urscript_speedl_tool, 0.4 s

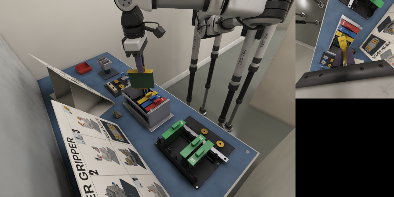R -58 286 470, 1 100 -1, -20 -1 -98, 11. Base. Camera 535, -8 68 73, 99 12 0

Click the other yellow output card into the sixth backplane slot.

speedl(in_tool([-0.049, -0.058, 0.001, 0.00, 0.01, -0.72]), a=5)
rq_move(255)
set_base([0.000, 0.000, 0.000])
